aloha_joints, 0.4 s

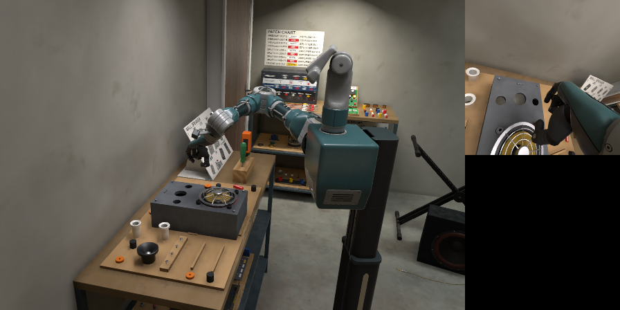R joints 109 64 -105 126 62 -96 104, 481 -255 254, 0 0 -100, 72 -69 0, 24, tips 16 20 106, 16 74 107, 7 44 74, -10 40 66, -21 40 59. Torso joints 767. Base. Camera 367 1077 836, -1 -93 -37, -100 0 2
[1.901, 1.113, -1.838, 2.206, 1.075, -1.677, 1.815, 0.25, 0.016, 0.020, 0.106, 0.016, 0.074, 0.107, 0.007, 0.044, 0.074, -0.010, 0.040, 0.066, -0.021, 0.040, 0.059, 0.767, 0.000, 0.000, 0.000]

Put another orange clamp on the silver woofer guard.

[1.902, 1.115, -1.838, 2.206, 1.076, -1.676, 1.813, 0.25, 0.016, 0.020, 0.106, 0.016, 0.073, 0.107, 0.006, 0.044, 0.074, -0.010, 0.040, 0.066, -0.021, 0.040, 0.059, 0.767, -0.011, -0.047, 0.067]
